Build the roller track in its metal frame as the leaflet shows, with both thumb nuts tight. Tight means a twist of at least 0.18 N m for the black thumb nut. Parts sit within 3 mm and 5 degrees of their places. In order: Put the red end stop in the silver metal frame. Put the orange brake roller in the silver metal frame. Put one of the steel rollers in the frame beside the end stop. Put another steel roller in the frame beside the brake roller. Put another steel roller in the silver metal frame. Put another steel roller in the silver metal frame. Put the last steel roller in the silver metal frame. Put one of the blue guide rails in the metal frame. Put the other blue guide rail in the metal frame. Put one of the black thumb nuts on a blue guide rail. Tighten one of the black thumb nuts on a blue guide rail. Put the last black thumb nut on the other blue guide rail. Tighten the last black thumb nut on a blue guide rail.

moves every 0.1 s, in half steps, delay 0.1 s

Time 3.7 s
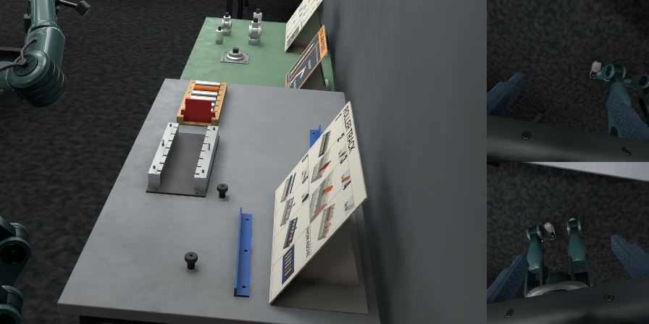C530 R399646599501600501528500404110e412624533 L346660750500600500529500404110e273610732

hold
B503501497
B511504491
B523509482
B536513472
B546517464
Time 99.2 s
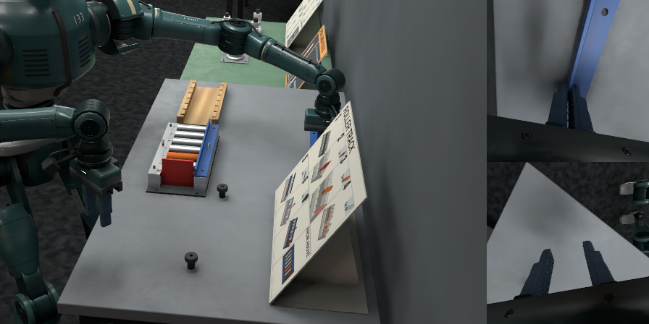C530 R438693520500600499430500571041e364643517 L566718644500600500400500508004e503648682

L494444500
L490430499
L489424500e498464524
L484430499
L475440497
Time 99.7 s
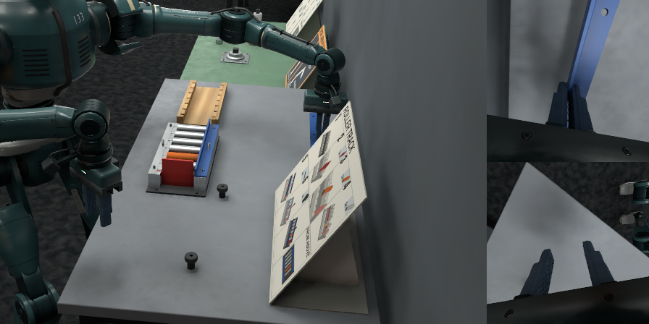C530 R438693520500600499430500571041e364643517 L564701644500600499400500508004e503641688

L462456496
L448472495
L435486494
L426494494
L422498493
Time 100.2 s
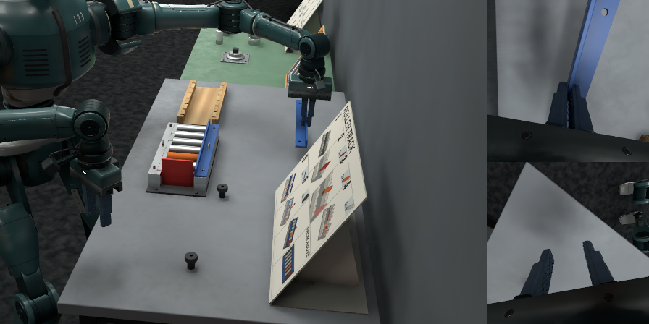C530 R438693520500600499430500571041e364643517 L550694642501600499400501508004e500639699

L421500491
L421502491
L422500490
L422500490
L422500487
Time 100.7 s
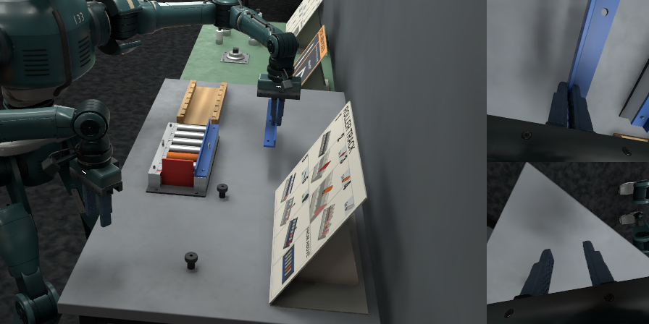C530 R438693520500600499430500571041e364643517 L529694640500600499400501508004e496639708

L422500487
L422500484
L424500483
L424500480e503494497
L424500480
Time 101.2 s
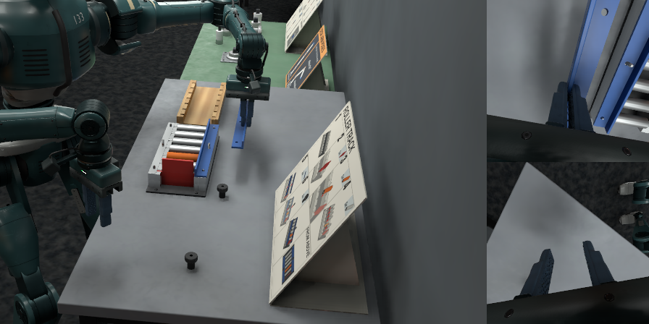C530 R438693520500600499430500571041e364643517 L509694636500600500400500508004e495638710

L424500480
L422500481
L424500480
L421500480
L421500480
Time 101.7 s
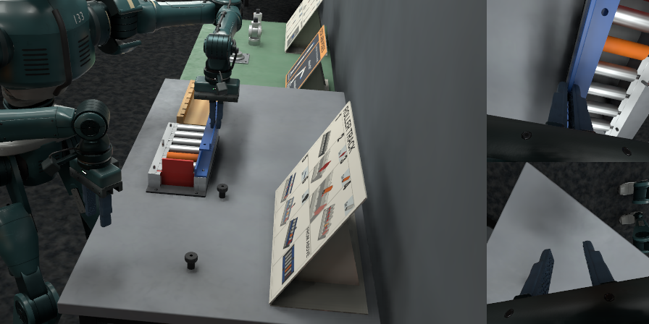C530 R438693520499600499430500571041e364643517 L489694631500600499400500508004e497639706

L422498478e517498460
L422500478
L421502480
L424508483
L432512483
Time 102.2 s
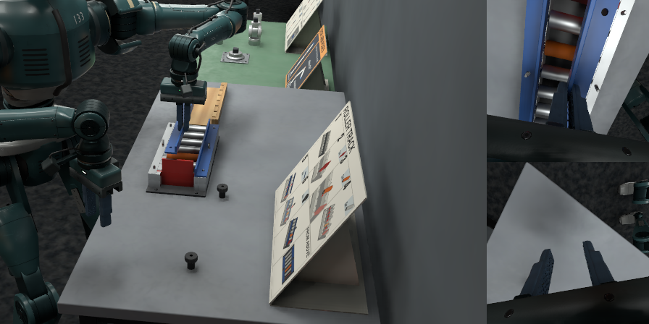C530 R438693520500600499430500571041e364643517 L467695625500600499400500508004e502639694

L455520488
L476526493
L493528499
L499524499e500504494
L500514500
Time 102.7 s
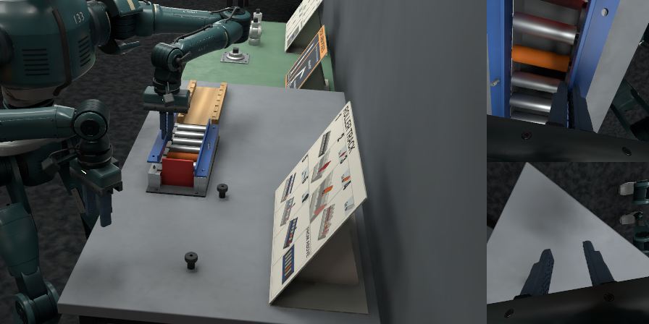C530 R438693520500600499430500571041e364643517 L462701624500600500400500508004e503642688

hold
hold
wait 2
L501502501
L504504501501500499500
L503506500
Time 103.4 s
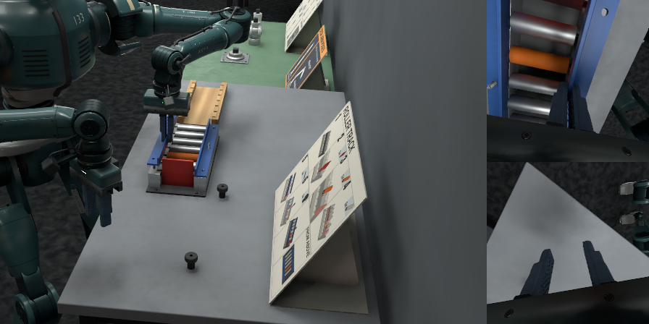C530 R438693520500600499430501571041e364643517 L463702624500600499400500508004e503642688

L500506500
L500508500
L501508501
L501508501
L500508500
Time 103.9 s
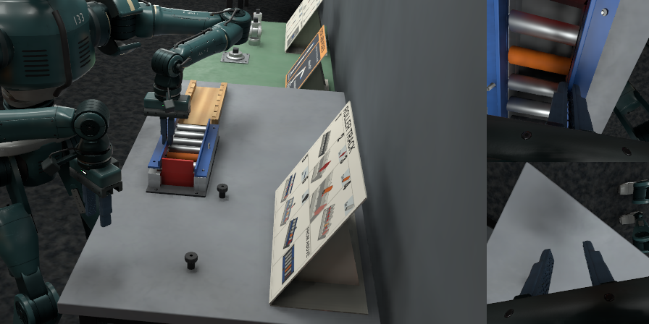C530 R438693520500600499430500571041e364643517 L463704624500600500400500508004e503643688

L500508500
L500508500
L500508500
L500508500
L500510500
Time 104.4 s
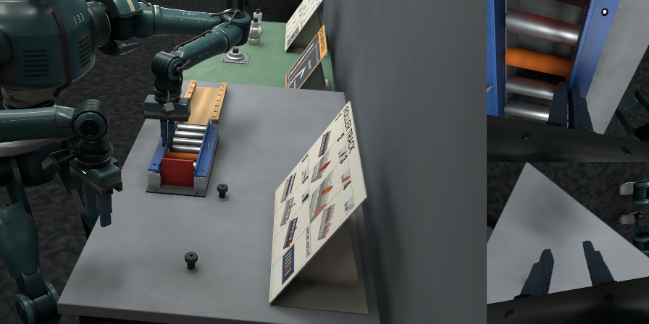C530 R438693520500600499430501571041e364643517 L463706624501600501400500508004e503644687

L500512500
L501510501
L501500501500500500500
hold
hold
